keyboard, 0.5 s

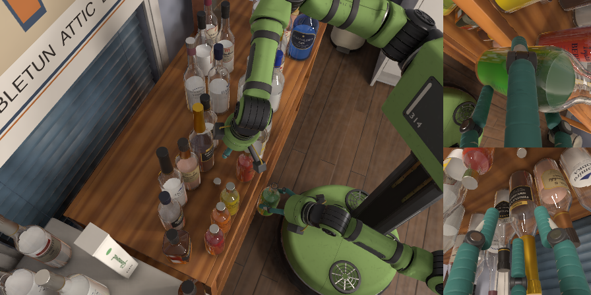R 23 791 457, -18 96 22, -46 12 -88, 44. L 154 994 375, -56 68 46, -53 -73 44, 65. Camera 1071, 0 87 50, 100 0 0

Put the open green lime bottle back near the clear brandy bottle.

R> d21 r8 s12 k6 e16 j10 z3 L> x9
